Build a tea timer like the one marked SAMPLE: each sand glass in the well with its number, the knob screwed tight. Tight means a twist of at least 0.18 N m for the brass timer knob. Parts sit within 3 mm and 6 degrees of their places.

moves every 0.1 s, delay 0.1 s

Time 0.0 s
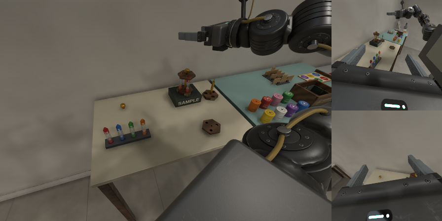C544 R521536378430517569571504571110e630536313 L414551288578512562561507421110e361586198 E458544

hold
R500498500 L500498500
R500495500e500495500 L500494500e500495500
R500489500e500489500 L500489500e500489500
R500483500e500482500 L500483499e500482499
R500477499e500478500 L500478499e500478500
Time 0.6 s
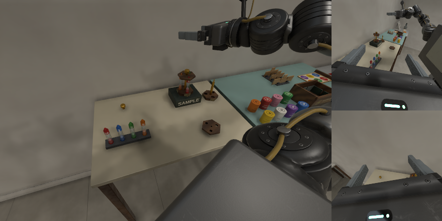C544 R521536378430517569571504571110e630535313 L414551288578512562561507421110e361586199 E458544

R500472499e499475500 L500472499e499474501
R500474499e499476501 L500474500e499475502
R500475500e500477500 L500475500e500476501
R500476500e500477500 L500476500e500476500
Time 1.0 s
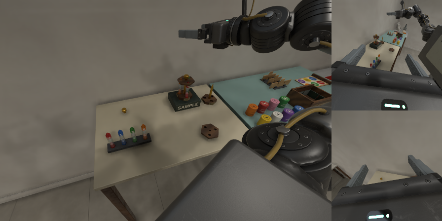C544 R521535377430518569571504571110e629535313 L414549288578512562561507421110e360585199 E458544

R500475500e500476500 L500475500e500476500
R500475500e500476500 L500476500e500476500
R500476500e500476500 L500477500e500477500
R500476500e500477500 L500477500e500477500
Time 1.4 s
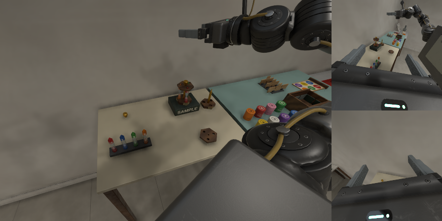C544 R521534377430518569571504571110e629535313 L414549288578512562561507421110e360585199 E458544

R500478500e500478500 L500478500e500478500
R500478500e500478500 L500477500e500478500
R500479500e500478500 L500478500e500478500
R500478500e500478500 L500478500e500478500
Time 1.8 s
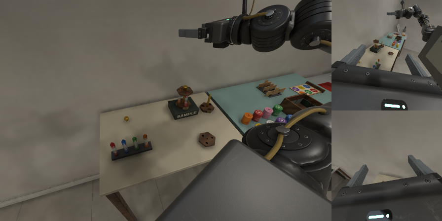C544 R521534378430518569571504571110e629535313 L414549288578512562561507421110e360585199 E458544

R500478500e500478500 L500479500e500478500
R500478500e500478500 L500478499e500478500
R500478500e500478500 L500478499e500478500
R500478499e500478500 L500478500e500479500
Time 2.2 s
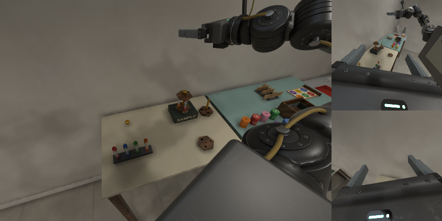C544 R521535378430518569571504571110e629535313 L414549288578512562561507421110e360585199 E458544

R500478499e500479500 L500479500e500479500
R500479500e500479500 L500479500e500479500
R500479500e500479500 L500479500e500479499
R500480500e500479500 L500480500e500479499
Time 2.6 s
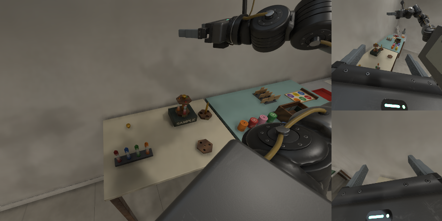C544 R521534377430518569571504571110e629535313 L414549288578512562561507421110e360585199 E458544

R500483500e501480499 L500483500e501481498
R500488500e501485499 L500488499e501487498
Le501493499
hold
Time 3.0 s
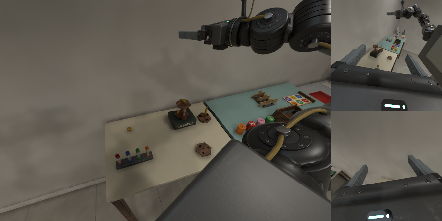C544 R521536378430517569571504571110e629535313 L414551288578512562561507421110e360586198 E458544

hold
hold
hold
hold
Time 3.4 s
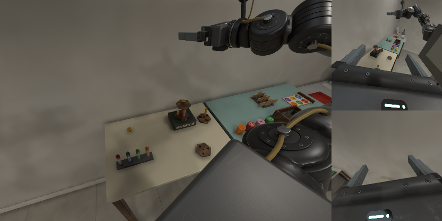C544 R521536378430517569571504571110e630535313 L414551288578512562561507421110e361586198 E458544

B500500497
B502500490
B504500478
R501500500 L501500502 B507500465
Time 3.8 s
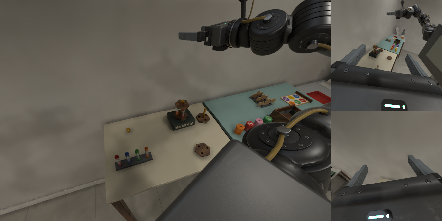C544 R521536378430517569571504571110e629535314 L414551288578512562561507421110e361586198 E458544

B508500453
R502501501 B510499444
R502500501 B511499435
L501499500 B513499427
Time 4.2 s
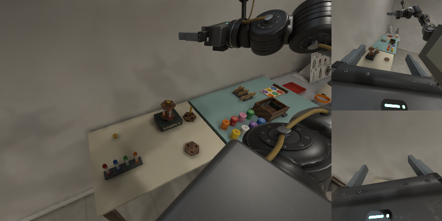C544 R522536377430518569571504571110e628535315 L415551288578512562561507421110e362586195 E458544

R501499500 B514499422
B515499420
B515499417
B515499417
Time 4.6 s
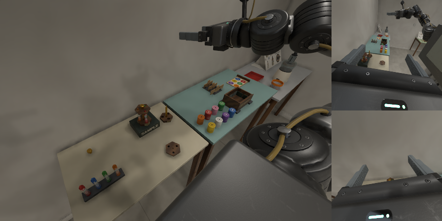C544 R522536378430517569571504571110e628535315 L415551288578512562561507421110e362586194 E458544

B515499420
B514499423
B513499429
B511499436
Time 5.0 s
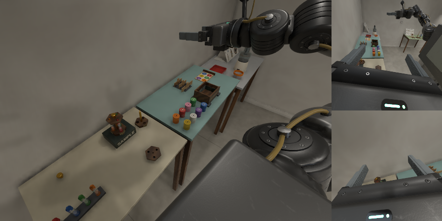C544 R522536377430518569571504571110e628535315 L415551288578512562561507421110e362586194 E458544

B510499445
B508499456
R499500499 B506500467
L499500498 B504500479
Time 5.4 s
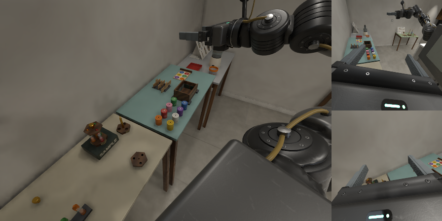C544 R522536377430517569571504571110e629535313 L415551288578512562561507421110e361586197 E458544

hold
R498499499
hold
R499499499
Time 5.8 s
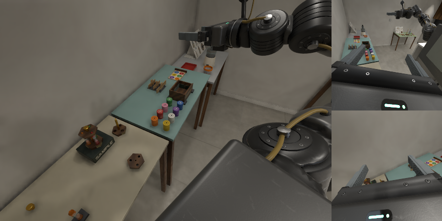C544 R521536378430517569571504571110e630535313 L414551288578512562561507421110e361586199 E458544

hold
hold
E502500
E517502
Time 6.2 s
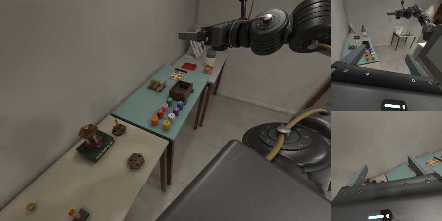C544 R521536377430517569571504571110e629535313 L414551288578512562561507421110e361586198 E458544

E545506
E580511
E612515
E634518
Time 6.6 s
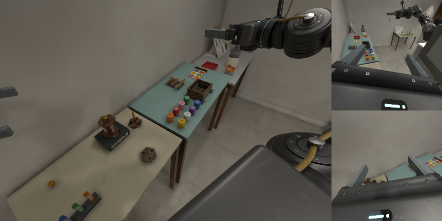C545 R550536371445517581583504556110e644535287 L428551304588512546545507411110e358586227 E469545

E643519
E637518
E616516
E583511
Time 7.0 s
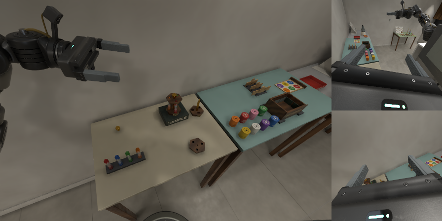C550 R621534322498517598600504502110e654533200 L482549332599512490489507401110e381584305 E502550

hold
hold
hold
hold
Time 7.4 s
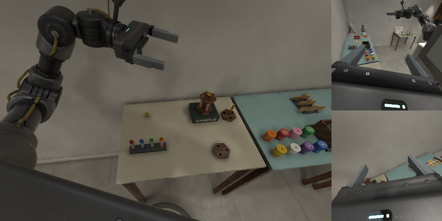C551 R638533294519517597598504480110e644532168 L505548334594512469468507406110e401583330 E514551

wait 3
R499504503499500500460 L499505500500499501460
R497509506499500500460 L498511499499497502460
R494519513497499500460 L495522499499495505460
R492527519495499500460 L493532499498492507500
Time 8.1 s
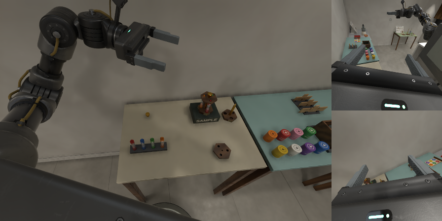C551 R638535294520518596598504479106e645532169 L505550333594513470469507405110e400584329 E515551

R489537526493498501460 L491545499498490511460
R487544531493498501460 L489554499497487512460
R486549534492498501473 L488558499497486514469
R486550535492498500500 L487560498497485514500
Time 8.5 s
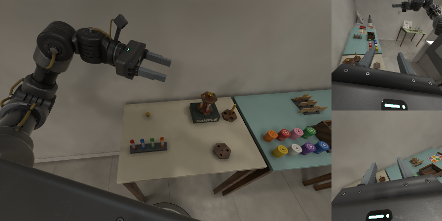C551 R635547303517526595598503481048e652536181 L502565333595524481481501402053e393588323 E515551

R486549534492498500500 L487560498497486514500
R487550533491499500500 L486561497497486514500
R486550533491499501500 L486561497497486514500
R486549534491499501500 L485561497497485514500
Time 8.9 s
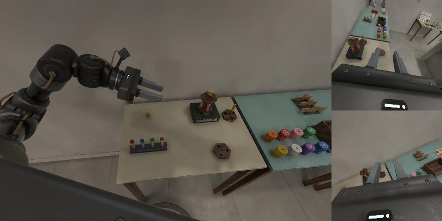C551 R629566316515535592599502484036e659552205 L497588332592540498500495400036e385593315 E515551

R486549534492498501500 L485560498497485514500
R486549533492498500500 L485560497497485514500
R486550533492498500500 L485559496497486514500
R486550533491498500500e488532539 L485560496497485514500
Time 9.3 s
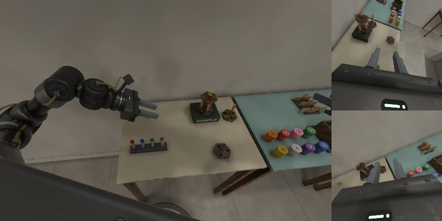C551 R624585329512546588599501486036e658568224 L491611331582556513520493402036e382598308 E515551

R486549533492498501500 L485559496497485514500
R486548533492499501500 L484560496497485514500
R486549533492499501500 L484558496497486514500
R486548533492498500500 L484557496497486514500
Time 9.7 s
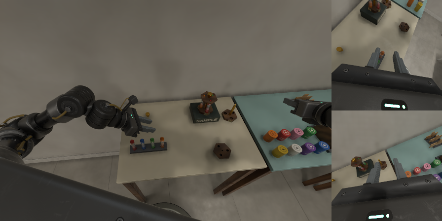C551 R619603341509555583599500488036e652580238 L486633330567570525540494408036e383605303 E515551

R486548532492498500500 L486550497497488512500
R486549533492498501500 L488543497497489510500
R486548533492499501500 L491529498498493507500
R486548533492498501500 L495518498499495505500
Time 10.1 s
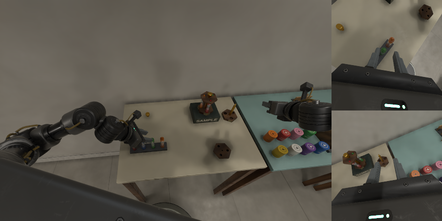C551 R613622354507564576600500491036e644591250 L480653329551581531555498416036e386613298 E515551

R486548533492498500500 L497509499
R487548533492498500500
R487547532492499501500
R488546532492499501500
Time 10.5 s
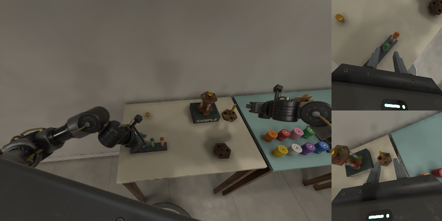C551 R608641367505572569600499494036e634597262 L479658328546583532558500419036e387615297 E515551

R489541529493499501500
R491534524495499500500
R494522516497499500500
R497514510498499500500
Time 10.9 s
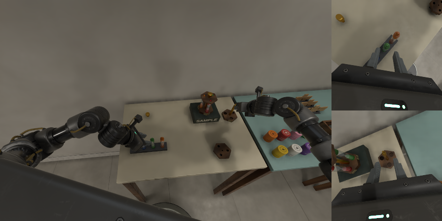C551 R603657377503579562600500495036e622600274 L479658328546583532558500419036e387614297 E515551

hold
R501502502
hold
hold
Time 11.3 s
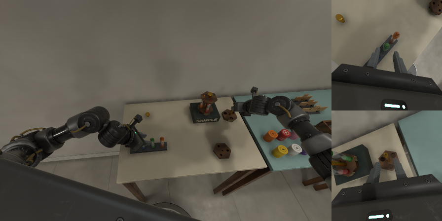C551 R602661380502580560600500497036e619600277 L479658328546583532558500419036e387615297 E515551

R500499500
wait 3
R500499500
hold
hold
R500504503 L503504502
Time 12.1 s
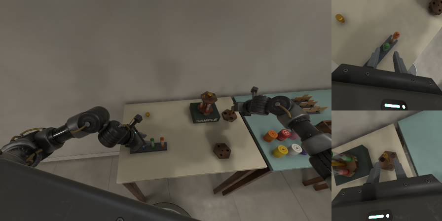C551 R602661380502580560600500496036e619600277 L479658328546583532558500419036e387615297 E515551

R501509507 L505509504
R500516513 L509517507e510516488
R500519516500501500500 L511521509501499500500
R499519515 L511521508
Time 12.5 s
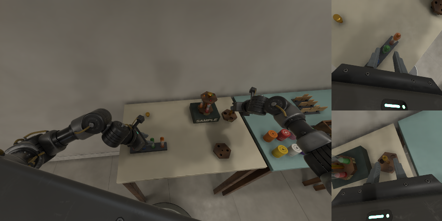C551 R602665384502580560600500496036e616600280 L481662330546583532558500419036e389617296 E515551

R500514511500501499473 L508515506501500500479
R501508506 L505508504500500500500
R500503503
L501501500
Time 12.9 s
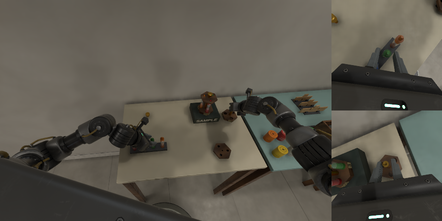C551 R603670387503580560600499495017e610600284 L484667332545583533559500419029e393622292 E515551

hold
hold
hold
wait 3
R500501500
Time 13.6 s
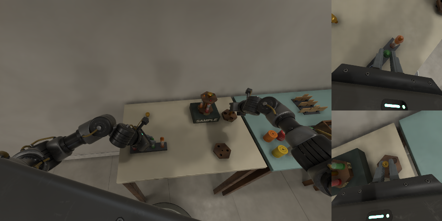C551 R602670388503580560600500495013e609600285 L484667332545583533559500419019e393622292 E515551

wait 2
R500496500
R500489499
R500478496
R501472489
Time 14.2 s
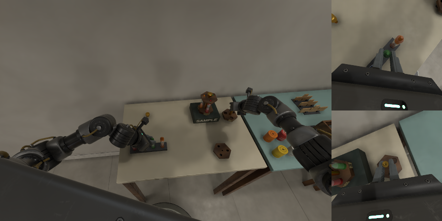C551 R602667387503580560600499495013e610599284 L484667332545583533559500419019e393622292 E515551

R501474473500499501500
R501482458500498501500
R499488445500497500500
R495492441500497500500
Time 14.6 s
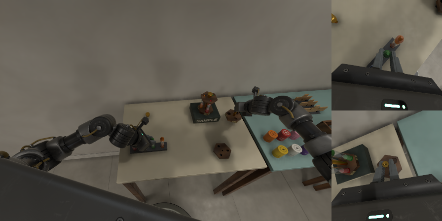C551 R603659376502580560600500496013e620599276 L484667332546583533559500419019e393622292 E515551

R482495442500497500500
R468497449e511514470
R453500462499497500500
R444502475
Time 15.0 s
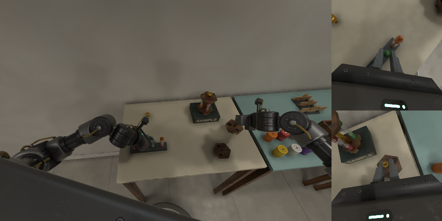C551 R595657356501580560600499500013e630603261 L484667332545583533559500419019e393622292 E515551

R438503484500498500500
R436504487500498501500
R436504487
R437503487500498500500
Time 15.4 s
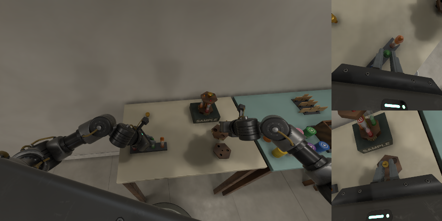C551 R572658349499580560600500503013e623610263 L484667332545583533559500419019e393622292 E515551

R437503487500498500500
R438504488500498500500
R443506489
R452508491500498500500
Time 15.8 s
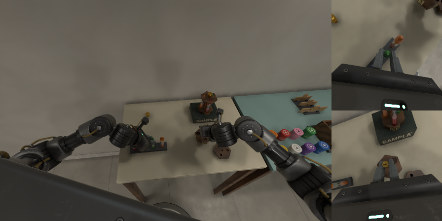C551 R549659344497580560600500505013e609616270 L484667332545583533559500419019e393622292 E515551

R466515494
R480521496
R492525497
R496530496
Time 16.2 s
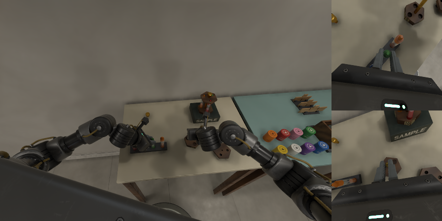C551 R538661344498578563600499505009e601618274 L484667333545583533559501419019e393623293 E515551

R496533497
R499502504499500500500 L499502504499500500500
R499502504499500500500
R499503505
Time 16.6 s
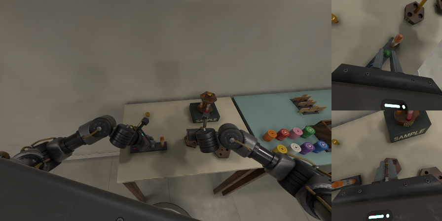C551 R537661344499576565600498504008e603616275 L484667333545583534559501419019e393623292 E515551

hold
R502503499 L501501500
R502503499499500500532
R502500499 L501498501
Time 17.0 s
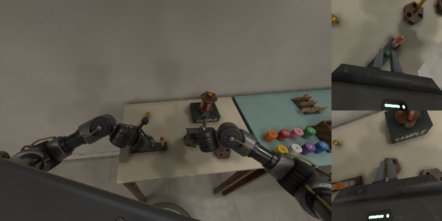C551 R537661344498576565600499504008e602617274 L484667333545583534559501419019e393622292 E515551

R502495499 L501494500
R502486497 L501487500
R501475495 L501481499
R508478491499503500540 L505477503
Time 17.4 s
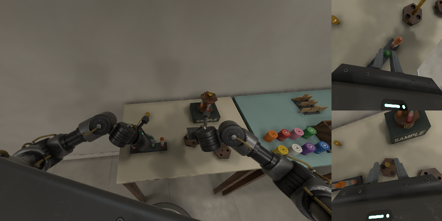C551 R538658343498577564600499504040e600619272 L484664332545583533559501419019e393621294 E515551

R521492487498507501540e458537465 L513474511500499500500e514478539
R536510481497512501540e482531456 L525477521500498500500e524471550
R548523477497516500536e515519454 L538486530500496500500e533471551
R554528474497518500500e537508460 L549495531500495500500e546484541
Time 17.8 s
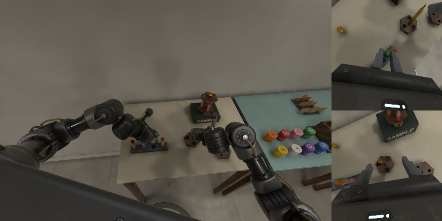C551 R549657337505579562600500492088e589633257 L493656339544583535561501421019e402612311 E515551

R556531473497519500500e549498466 L555499529500495500500e556496530
R553530472497518501500e550490474 L558499522500495500500
R551530473497518501500e548485479 L559499517500495500500
R548528474497517501500e543483482 L560499512500495500500
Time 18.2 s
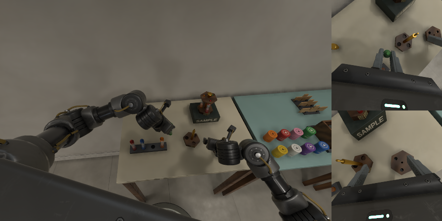C551 R566667328517581556596500471105e602633248 L510655348542583537565501424019e417611320 E515551

R544525477497515501500 L561500508501495500500
R535520482498512501500 L559500502501495500500
R524514488498508500500 L551500498501496500500
R513508493499505500500 L540499496500497499500
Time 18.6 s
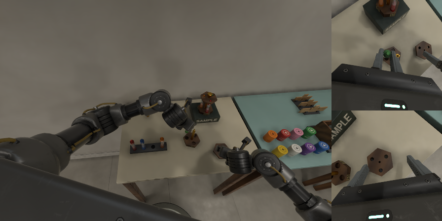C551 R581676320526583550589500454105e616627241 L533655350539583540570501429019e441611323 E515551

L526500496500498499500
L515500497
R499500500 L506500498
L502500499
